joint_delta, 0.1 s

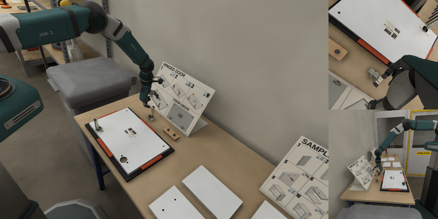R joints 27 76 63 38 -168, 619 -315 925, 50 -40 -77, -59 49 -64, 38, tips 15 10 124, 15 83 125, 6 44 74. Torso joints 868. Base. Camera -227 -545 1562, 77 14 -62, 26 -96 10

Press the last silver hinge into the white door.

R500560447494500489t500506500i500495500m500500499 B500500500
